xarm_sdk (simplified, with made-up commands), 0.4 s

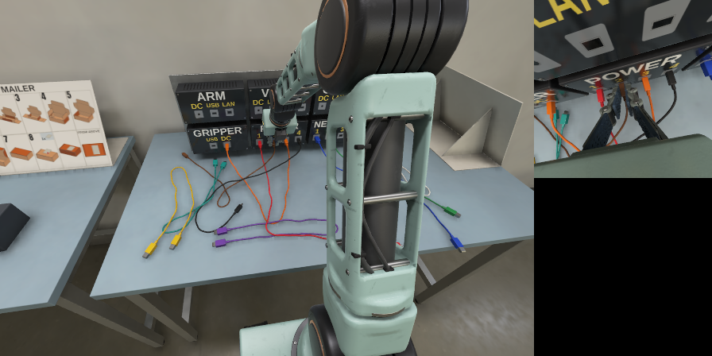R 654 7 85, 54 0 -84, 0 -100 0, 11. Base. Head -8 45. Camera 0 124 558, 70 -10 -71, -14 -99 0
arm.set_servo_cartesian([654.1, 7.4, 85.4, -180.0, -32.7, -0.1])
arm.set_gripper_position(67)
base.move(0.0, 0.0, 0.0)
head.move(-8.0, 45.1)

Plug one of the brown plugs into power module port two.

arm.set_servo_cartesian([643.7, 8.4, 101.6, -180.0, -33.0, 0.1])
arm.set_gripper_position(136)
base.move(-0.1, -0.1, 0.0)
head.move(-8.0, 45.2)
